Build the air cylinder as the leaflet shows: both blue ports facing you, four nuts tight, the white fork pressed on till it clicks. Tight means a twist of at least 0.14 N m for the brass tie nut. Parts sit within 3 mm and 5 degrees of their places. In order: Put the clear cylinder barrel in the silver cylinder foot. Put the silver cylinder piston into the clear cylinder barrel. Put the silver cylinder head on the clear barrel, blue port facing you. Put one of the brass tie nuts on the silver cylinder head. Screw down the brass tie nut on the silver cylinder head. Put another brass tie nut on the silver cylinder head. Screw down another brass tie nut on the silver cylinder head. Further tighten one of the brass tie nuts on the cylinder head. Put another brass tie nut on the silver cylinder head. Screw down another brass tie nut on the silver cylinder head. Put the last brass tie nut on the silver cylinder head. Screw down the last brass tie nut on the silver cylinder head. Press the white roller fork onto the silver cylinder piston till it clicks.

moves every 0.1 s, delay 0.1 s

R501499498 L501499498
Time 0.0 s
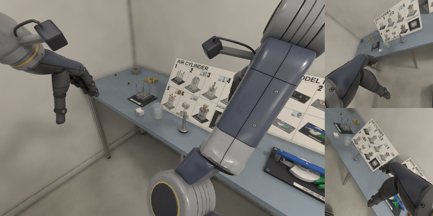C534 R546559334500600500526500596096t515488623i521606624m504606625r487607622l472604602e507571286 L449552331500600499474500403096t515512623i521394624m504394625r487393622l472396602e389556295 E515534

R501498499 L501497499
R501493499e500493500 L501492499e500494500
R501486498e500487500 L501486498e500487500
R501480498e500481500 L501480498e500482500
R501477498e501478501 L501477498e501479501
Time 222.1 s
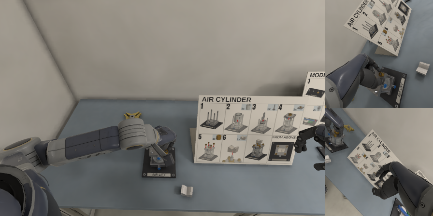C545 R593595301500600500475500597034t515522625i523571625m506571625r490541566l479539560e621591218 L502636328500600500430500428007t515468624i515437625m507456574r490460566l479461560e407600302 E515545

Lt500496500i501504500
Lt499496500i500504500
Lt500494498i500505498
Lt502481493i503518493m500500498r500500498l500500498
L500500500500501500500t504469485i506529485m500500497r500500497l501500497
Lt505466482i507532482
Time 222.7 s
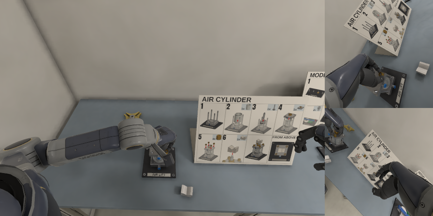C545 R593595301500600500475500597034t515522625i523571625m506571625r490541566l479539560e621591218 L502636328500600500430500428001t515464624i516441625m507456574r490460566l479461559e407600302 E515545

L500499499t505465482i507532482m500500497r500500497l501499497
Li507532483m500500497r500500497
Lm500500497l500500498
Lm500500497r500500497l500500498
hold
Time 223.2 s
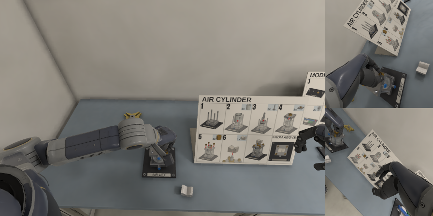C545 R593595301500600500475500597034t515522625i523571625m506571625r490541566l479539560e621591218 L502636328500600500430500429000t515464624i516442625m507456569r490460561l479460555e407600302 E515545

L500499499500503500500m500500497r500499497l500499498
L500499499500510500500
L500499499500514500500m500500497l500499498
L500500499500514500500m500500497r499499498
L500499499500511499500
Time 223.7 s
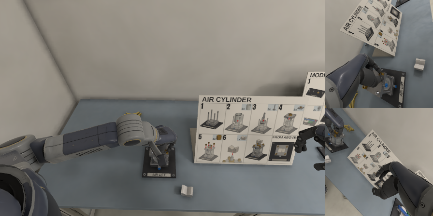C545 R593595300500600500475500597034t515522625i523571625m506571625r490541566l479539560e621591218 L502636328500600500420500440000t516464624i516442625m507456565r491459558l479459552e405598302 E515545

L500499499500506499500
L500500499500502500500
L500500499500501500500t503466482m499499500r500498499l500499499
L500499498500501500500e499495503
L500500498500501500500e500495503
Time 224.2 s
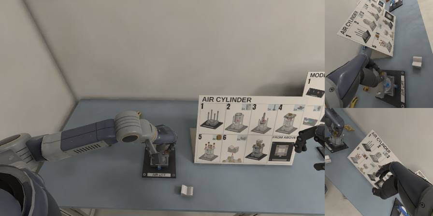C545 R593595300500600500475500597034t515522625i523571625m506571625r490541566l479539560e621591218 L502636328500600500415500447000t517463624i516442625m507455563r490457556l478458551e403596302 E515545

L500500499500501500500e501498502
L500499499500501500500e501500501
L500499499500501500500
L500500499500501500500
L500500499500501500500t502467483i507532482
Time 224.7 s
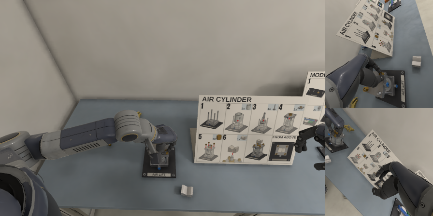C545 R593594300500600500475500597034t515522625i523571625m506571625r490541566l479539560e621590218 L502635328500600500414500449000t517463624i516442625m506455563r490457556l478458550e403594303 E515545

hold
hold
L500499498500502500500
L500499498500504500500
L500500499500504500500
L500499499500504500500
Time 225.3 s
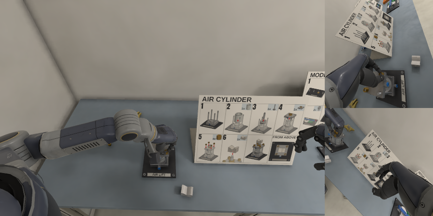C545 R593595300500600500475500597034t515522625i523571625m506571625r490541566l479539560e621590218 L502635328500600500413500452000t517463624i516442625m506455563r490457556l478458550e402594303 E515545

L500499498500504500500t501467483
L500500499500504500500
L500500499500504500500
L500499499500504500500
hold
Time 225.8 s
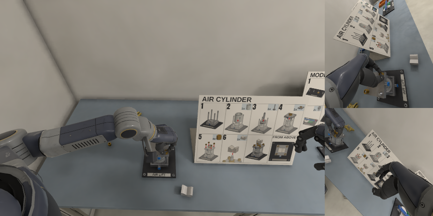C545 R593594300500600500475500597034t515522625i523571625m506571625r490541566l479539560e621590218 L502635328500600500409500458000t517463624i516442625m506455563r490457556l478458550e402592303 E515545

L500499498500501500500
hold
hold
L500500499500502500500
L500500499500504500500
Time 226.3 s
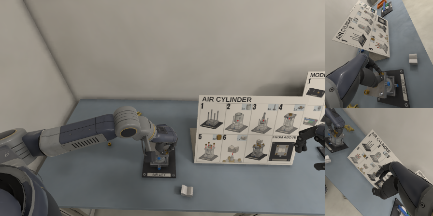C545 R593595300500600500475500597034t515522625i523571625m506571625r490541566l479539560e621590218 L502635328500600500408500460000t517463624i516442625m506455563r490457556l478458550e402592303 E515545

L500499499500504500500
L500499499500504500500
L500500499500504500500t500467483i507533481
L500499498500504500500
L500499498500505500500
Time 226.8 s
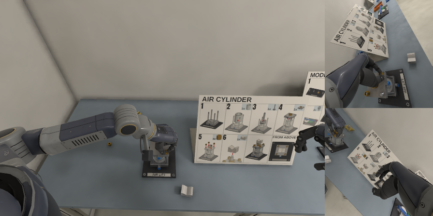C545 R593595300500600500475500597034t515522625i523571625m506571625r490541566l479539560e621590218 L502635328500600500406500467000t517463624i516442625m506455563r490457556l478458550e401591304 E515545

L500500499500504500500
L500499499500502500500
L500499499500501500500
hold
hold
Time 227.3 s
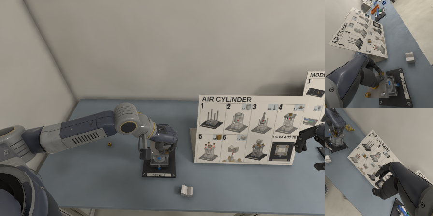C545 R593595300500600500475500597034t515522625i523571625m506571625r490541566l479539560e621590218 L502635328500600500404500472000t516463624i516442625m506455563r490457556l478458550e401590304 E515545

Lt499482493i503518493
Lt501500500i500501500
Lt500501500i500499500
Lt500502500i500497500
Lt500503499i500496499
Lt499506500i499494500m500500502r500501502l500501501
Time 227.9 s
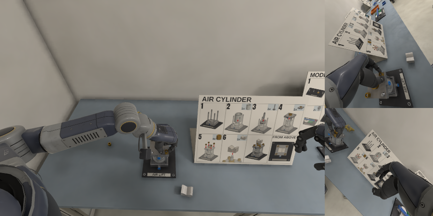C545 R593595300500600500475500597034t515522625i523571625m506571625r490541566l479539560e621590218 L502635328500600500404500472005t516467624i516440625m506455563r490457556l478458550e401590304 E515545

L499500499t499506500m500501506r500504504l501503503
Lt499504500i499498500m500501504r500501505l500502504
Lm500501507r500503505l501502506
Li500501500r500500506
Lm500500505l501500504
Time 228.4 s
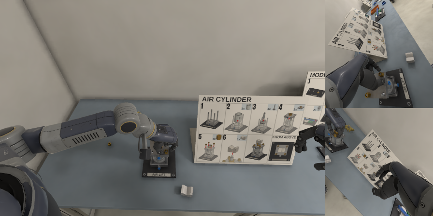C545 R593595300500600500475500597034t515522625i523571625m506571625r490541566l479539560e621590218 L502635328500600500404500472012t515472624i515434625m506457570r490460562l479461557e401590304 E515545

Lr500499503l500500502
Lm500500502r500500502l500500502
L499499499500491500500m500500502
L499500499500476500500
L500500498500466500500
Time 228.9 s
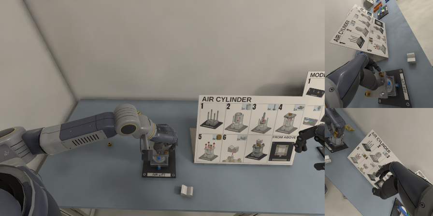C545 R593595300500600500475500597034t515522625i523571625m506571625r490541566l479539560e621590218 L502636328500600500408500462012t515472624i515435625m506457574r490460566l478461559e401591304 E515545

L500499499500462500500
L500498499501461500500
L500499500501461500500e531522508
L500499500500461500500
L500499499500461500500
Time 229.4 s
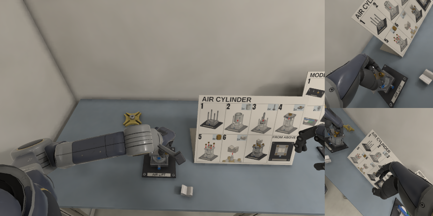C545 R593595301500600500475500597034t515522625i523571625m506571625r490541566l479539560e621591218 L502636328501600500455500411012t515472624i515435625m506457574r490460566l478461560e412604304 E515545

L499500498500470501500
L499500499500486501500
hold
hold
hold
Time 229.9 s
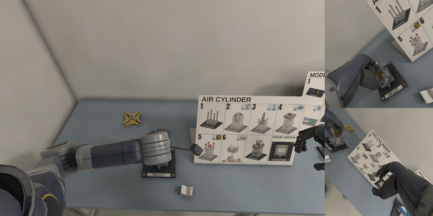C545 R593595300500600500475500597034t515522625i523571625m506571625r490541566l479539560e621591218 L502635328500600500488500401012t515472624i515435625m506457574r490460566l478461560e425610307 E515545

hold
Lt500497500i500504500
hold
Lt500497500i501505500
Lt500497500i501505500
Li501505500
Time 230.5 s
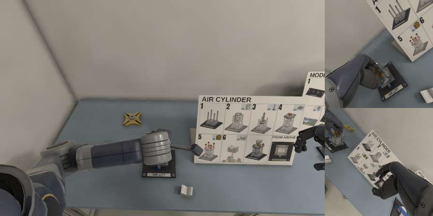C545 R593595300500600500475500597034t515522625i523571625m506571625r490541566l479539560e621591218 L502635328500600500488500401007t515470624i515438625m506457574r490460566l478461560e425610307 E515545

Lt500497500i500505500
Lt500497501i499500500
hold
Lt501489496i503514495m500500499r500500499l500500499
Lt502477490i505527488m500500497r500500497l501500497
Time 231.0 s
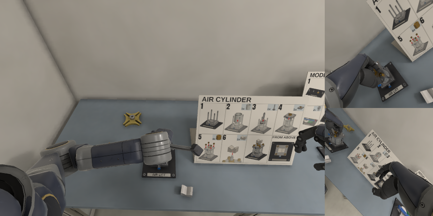C545 R593595300500600500475500597034t515522625i523571625m506571625r490541566l479539560e621591218 L502635328500600500488500401003t515467625i516441626m506456574r490460566l478461560e425610307 E515545

Lt504467483i508536480
Lm500500497r500500497
L499499498t504467484i507534481m500500497r500500497l501499497
Lm500500497
Lm500500497r500500497
Lm500500497r500500497l500500498
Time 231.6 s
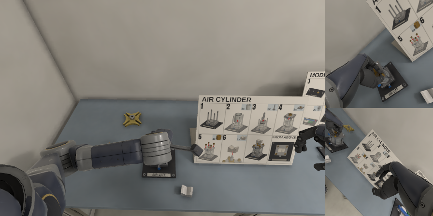C545 R593595300500600500475500597034t515522625i523571625m506571625r490541566l479539560e621591218 L502636328500600500488500401000t515465624i516444625m506456569r490460561l479460555e425610306 E515545

L499499499500506500500e493495501
L499499499500512500500m500500497r500499497l500500498
L499499498500515500500
L499499498500514500500
L499499498500509500500m500499497r499499499l500499499
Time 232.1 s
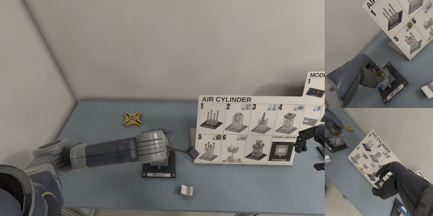C545 R593595300500600500475500597034t515522625i523571625m506571625r490541566l479539560e621591218 L502635328500600500474500404000t517465624i516444625m506456565r490459557l479460552e420608306 E515545

hold
L500500498500501500500
L500500498500501500500t500468484r500498499l500499499
hold
L500499498500502500500
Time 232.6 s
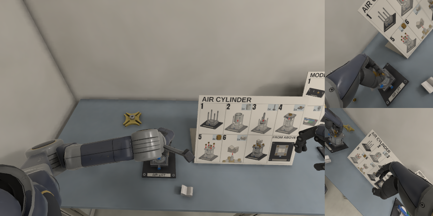C545 R593595300500600500475500597034t515522625i523571625m506571625r490541566l479539560e621591218 L502635328500600500466500406001t518465624i516444625m507455563r490458556l478459551e417607305 E515545

hold
hold
L500499498499501499500
hold
L500499498500501500500
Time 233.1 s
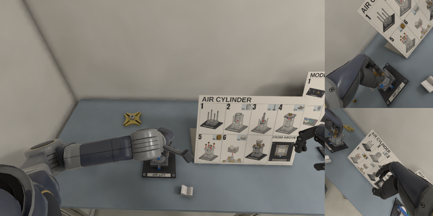C545 R593595300500600500475500597034t515522625i523571625m506571625r490541566l479539560e621591218 L502635328500600500464500407000t518465624i516443626m507455563r490457556l478458551e417607305 E515545

hold
hold
L500500498500501500500t499468484i507535479
L500499498500502499500
L500499498500503499500
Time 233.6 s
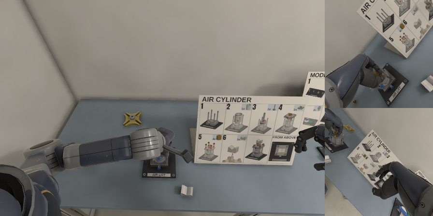C545 R593595300500600500475500597034t515522625i523571625m506571625r490541566l479539560e621591218 L502636328500600500463500407001t518465624i516444625m507455563r490457556l478458551e417606305 E515545

L500500499500503500500
L499499499499503500500
L499499498499503500500e496495502
L500499498500503500500
L500499498500503500500
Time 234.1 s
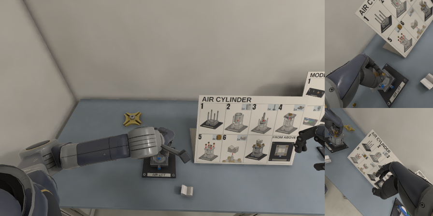C545 R593595300500600500475500597034t515522625i523571625m506571625r490541566l479539560e621591218 L502635328500600500457500410001t517465624i516444625m507455563r490457556l478458551e414605305 E515545

hold
L499499498500501500500
Lt498468484
hold
hold
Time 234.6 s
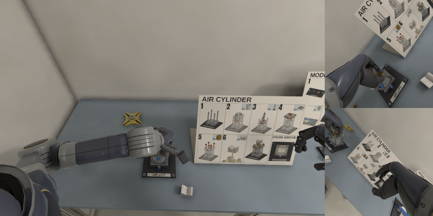C545 R593595300500600500475500597034t515522625i523571625m506571625r490541566l479539560e621591218 L502635328500600500456500410001t517465624i516443625m507455563r490457556l478458551e414605304 E515545

L499499499500502500500
L499499499500503500500
L499499498500503500500
L499500498500503500500
L499500499500503500500
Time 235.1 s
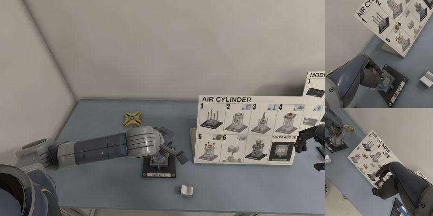C545 R593595300500600500475500597034t515522625i523571625m506571625r490541566l479539560e621591218 L502635328500600500453500412001t517465624i516443626m507455563r490457556l478458551e413604304 E515545

L499499499500503500500
L499499499500503500500
L499499499500503500500
hold
hold
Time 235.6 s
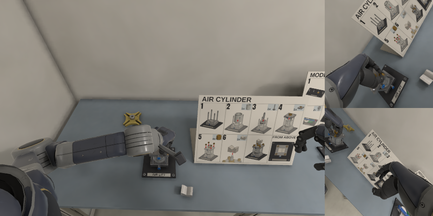C545 R593595300500600500475500597034t515522625i523571625m506571625r490541566l479539560e621591218 L502635328500600500448500414001t517465624i516443625m507455563r490457556l478458551e412603304 E515545

hold
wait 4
Lt498483494i504519492
Lt500499500i500501500
Lt500501500i498499500
Lt502504500i493493501
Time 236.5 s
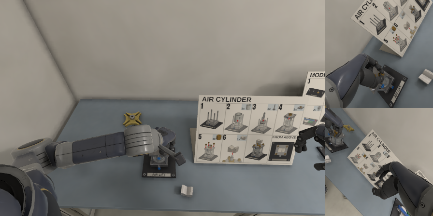C545 R593595300500600500475500597034t515522625i523571625m506571625r490541566l479539560e621591218 L503635328500600500448500415000t515465624i522445626m507455563r490457556l478458551e412604304 E515545

Lt501504500i496495500
Lt500507500i498493499m500500502r500501502l500501501
L498499499t499505500i498494499m500503504r500503504l501502505
Lt499503500m500500505r500501505l500501504
Li499499500m500502506r500501503l501502504
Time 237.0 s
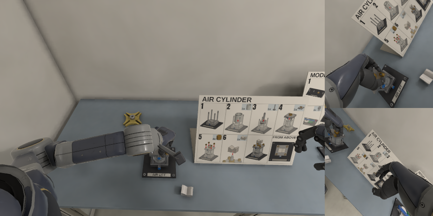C545 R593595300500600500475500597034t515522625i523571625m506571625r490541566l479539560e621591218 L502635328500600500448500415012t516472624i515435625m507457565r490459559l478460553e412603304 E515545

Lm500500507r500499504l500501504
Li500501500l501501504
Lm500499504r500499503l500499503
Lr500500502l500500502
Ll500500501
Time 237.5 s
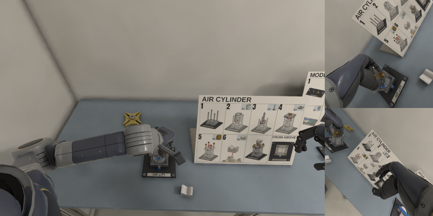C545 R593595300500600500475500597034t515522625i523571625m506571625r490541566l479539560e621591218 L502635328500600500448500415012t516472624i515434625m507457573r490458564l478461559e412603304 E515545

Lr500501501
L499493499r500501501
L499481499
L498470501500498500500r500501501
L495462504500494500500e509483519
L490466509500489500500e507483516
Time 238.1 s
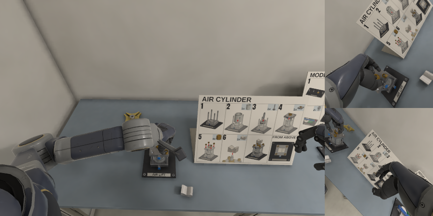C545 R593595301500600500475500597034t515522625i523571625m506571625r490541566l479539560e621591218 L502628328500600500449500414012t516472624i515435625m507457574r490459566l478461559e413601307 E515545

L483478516500486500500e500489507
L477491522500484500500e494496499
L474500525500483500500e491500494
L478512521500484500500
L485525514500486500500
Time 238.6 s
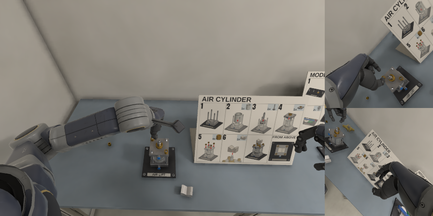C545 R593595300500600500475500597034t515522625i523571625m506571625r490541566l479539560e621591218 L493618338500600500473500404012t516472624i515435625m507457574r490460566l478461559e412596310 E515545

L492529507500490500500
L497526502
L499517499
L499507499
hold
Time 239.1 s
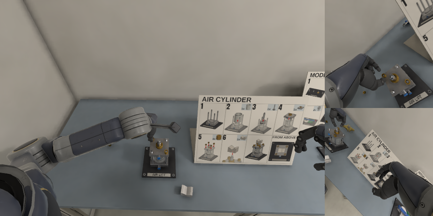C545 R593595300500600500475500597034t515522625i523571625m506571625r490541566l479539560e621591218 L489631342500600500488500401012t516472624i515435625m507457574r490460566l478461559e411603303 E515545

hold
L500505499e499499500
L500510499
L500510499
L500507499500499500500
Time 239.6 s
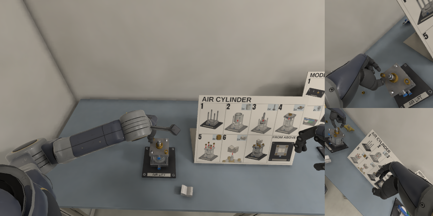C545 R593595300500600500475500597034t515522625i523571625m506571625r490541566l479539560e621591218 L489634342500600500488500401012t516472624i515435625m507457574r490460566l478461559e410604302 E515545

hold
hold
hold
Lt499497500i500504500
L499500499501501500500
L499500499501502500500i500505500
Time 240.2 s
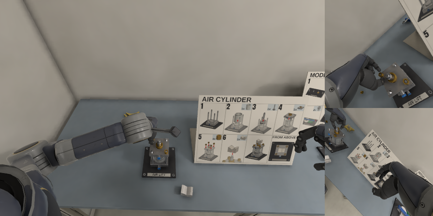C545 R593595300500600500475500597034t515522625i523571625m506571625r490541566l479539560e621591218 L489635342500600500488500401010t515471624i515436625m507457574r490460566l478461559e410604302 E515545

L499500499500503500500t500497500i501505500
L499499499500507500500
L499499499500513500500t500497500
L499500499500520500500t500497501i500501500
L499500499500526500500e478484491
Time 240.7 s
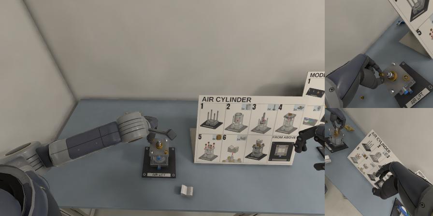C545 R593595300500600500475500597034t515522625i523571625m506571625r490541566l479539560e621591218 L489635342500600500473500404004t515467624i516441626m507456574r490460566l478461559e407603300 E515545

L499499499500531500500t500496499i500506498
L499500499499534500500t501485494i503517493m500500498r500500498l501500498
L499500499499534500500t502480491i505524490m500500497r500500497
L499500499500532499500t501483493i504520492l501499497
L498499500501520499500t500481493i504521491m500500497r500500497
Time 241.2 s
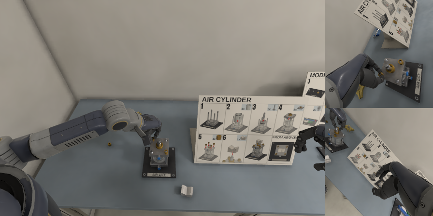C545 R593595300500600500475500597034t515522625i523571625m506571625r490541566l479539560e621591218 L489636342499600500423499436001t517465624i516442625m507456572r490460564l479461558e397593297 E515545

Lt499479492i504522491m500500497r500500497l501500498
Lt499481493i502520492m500500497l500500498
Lm500500497r500500497l500500498
Lt499485495i501516494
Lt500495498i501506498m500500501r500499500l501500500
L498499500499496500500t500501500i501499500r500500502l500500501
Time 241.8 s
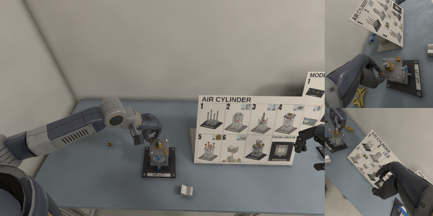C545 R593595301500600500475500597034t515522625i523571625m506571625r490541566l479539560e621591218 L489636342500600500416500445001t517466624i517443625m507456567r490460560l479460554e395590297 E515545

L498500500499481500500t500502500i501498500
L499500499500466501500t500503500i501497500l500500501
L499500499500457500500t500503500i500497500e520521508
L499499500501454500500t500502500
L500499500501454500500i500498500
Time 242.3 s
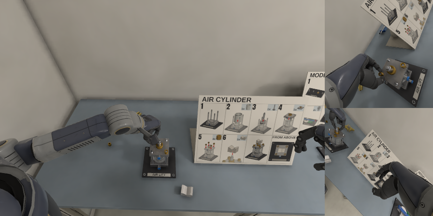C545 R593595301500600500475500597034t515522625i523571625m506571625r490541566l479539560e621591218 L488636342500600499455500411007t517469624i518438626m507456569r490460562l479460555e403599300 E515545

L501499500500456500500i499498500m500500502r500500501l500500501
L500500499500471500500t499501500m500500503r500500502l500500502e530510516
L500500498500489501500i498499500m500500504l500501502
L499500499500498501500t498501501i498499500r500500502l500501502
Lm499500502r500500502l500500502
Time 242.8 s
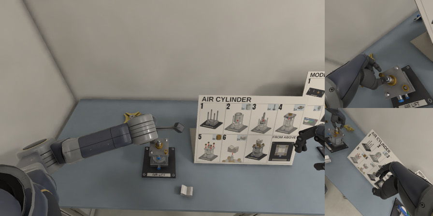C545 R593595300500600500475500597034t515522625i523571625m506571625r490541566l479539560e620590218 L488635342500600500506500400009t516470624i517436626m507456571r491460563l479460557e414605305 E515545

Lm499500502l500500502
Lr500500502
L500500499m500500501
L500500499
hold
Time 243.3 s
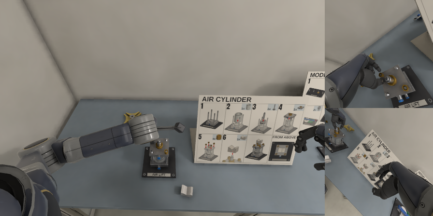C545 R593595300500600500475500597034t515522625i523571625m506571625r490541566l479539560e621590218 L489635343500600500506500400010t515471625i515435626m506457574r491460566l478461560e415605305 E515545

hold
L499500499500513500500
L499500498500525500500
L498499498500518500500
Lt500501500
hold
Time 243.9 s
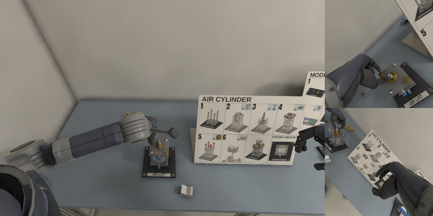C545 R593595300500600500475500597034t515522625i523571625m506571625r490541566l479539560e621591218 L489635342500600500483500401010t515471625i515435626m506457574r491460566l478461560e409603302 E515545

hold
Lt500494500i500506500
hold
Lt500494500i501507500
L499500499500501500500t500494500i501507500
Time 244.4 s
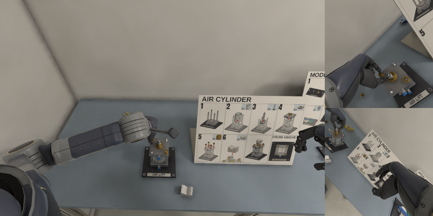C545 R593595300500600500475500597034t515522625i523571625m506571625r490541566l479539560e621590218 L489635342500600500482500402005t515468625i515439626m506456574r491460566l478461560e408603302 E515545

Lt500493498i501508498
Lt502480492i504520491m500500497r500500498l501500498
Lt504468484i507532482r500500497
Lt505464482i507535480m500500497l501500497
L500499499m500500497r500500497l501500497
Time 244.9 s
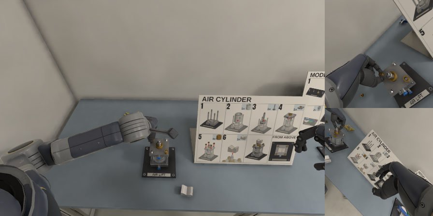C545 R593595300500600500475500597034t515522625i523571625m506571625r490541566l479539560e621590218 L489636342500600500482500402000t515465624i518443626m506456572r491460565l479461558e408603302 E515545

Lt505465482m500500497r500500497
Lm500500497l500500498
Lm500500497r499500497l500500498
hold
Lm500500497r500500497l500499498
hold
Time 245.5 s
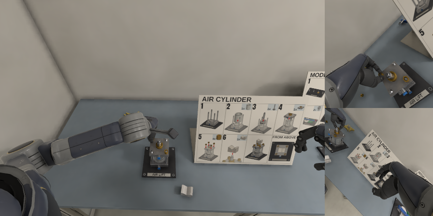C545 R593595300500600500475500597034t515522625i523571625m506571625r490541566l479539560e621590218 L489636342500600500482500402000t515464624i516443625m506456567r490460560l479461554e408603302 E515545

L499498500m500500497r500499498l500499498
hold
hold
Lt506465482m500499498r500499499l500499499
L498498499501503500500
L498498499501509500500e490492496
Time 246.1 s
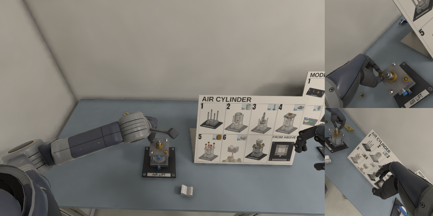C545 R593595300500600500475500597034t515522625i523571625m506571625r490541566l479539560e621590218 L489635342500600500482500402000t515464624i516443625m506456564r490459557l479459552e408603302 E515545

L499498500500514500500r499498499l500499500
L499498500500515500500
L499498499500511499500
L499498499500506499500
hold
